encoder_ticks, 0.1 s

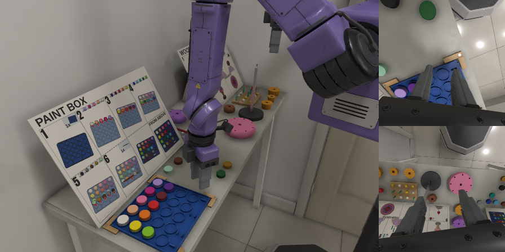R joints 137 43 63 122 -29 -96 67, 385 -127 1089, 0 0 -100, -50 87 0, 60. L joints 139 8 -18 137 78 -6 -24, 305 341 838, 0 1 -100, -94 34 0, 34. Torso joints 765. Base. Camera -70 778 1335, 60 -63 -50, -73 -69 0
3609,2541,2761,3439,1718,958,2809,60,3632,2144,1845,3609,2936,1978,1779,34,765,0,0,2048

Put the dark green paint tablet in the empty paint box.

3608,2543,2760,3439,1717,958,2808,60,3635,2130,1960,3630,2979,2055,1824,34,765,0,0,2048
